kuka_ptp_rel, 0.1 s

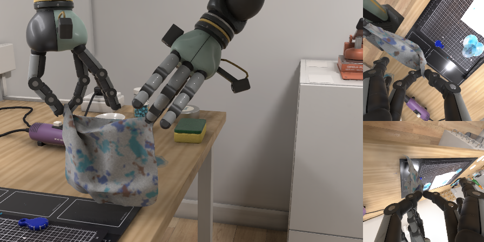R joints 66 -17 -108 98 -34 -35 34, 209 354 169, 0 68 -73, -85 39 36, 0, tips 0 -12 144, 23 80 144, 0 6 145, -23 80 144. L joints 112 86 -131 120 -80 -5 22, 315 460 175, -14 2 -99, 18 98 0, 0, tips 0 10 146, 23 -77 145, 0 -5 148, -23 -78 145. Torso joints 806. Camera -371 639 366, 82 -48 -31, -50 -86 -1

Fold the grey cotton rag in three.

L: PTP_REL {A1 0.01, A2 0.07, A3 0.01, A4 0.00, A5 -0.04, A6 -0.02, A7 -0.05}
